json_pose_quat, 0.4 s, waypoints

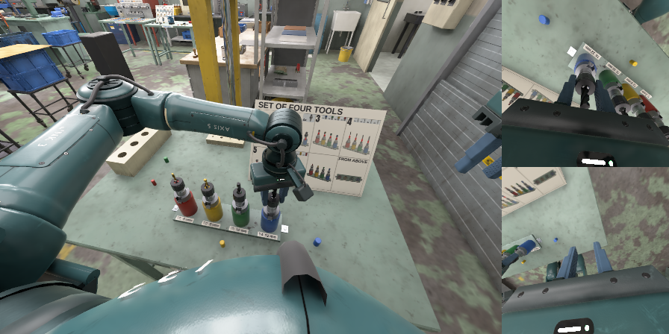R 393 -323 1103, 0 0 -100, -12 -99 1, 31. L 372 14 935, 0 0 -100, -39 92 0, 34. Base. Head 12 46. Camera 108 16 1320, 68 14 -72, 21 -98 0
{"right": {"position": [0.393, -0.323, 1.103], "rotation": [0.002, 0.998, -0.060, -0.001], "gripper": 0.031}, "left": {"position": [0.372, 0.014, 0.935], "rotation": [0.002, 0.200, -0.980, 0.000], "gripper": 0.034}, "base": [0.000, 0.000, 0.000], "head": [0.208, 0.801]}

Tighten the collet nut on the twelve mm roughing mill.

{"left": {"position": [0.372, 0.014, 0.934], "rotation": [0.002, -0.248, -0.969, 0.000], "gripper": 0.026}, "head": [0.206, 0.800]}
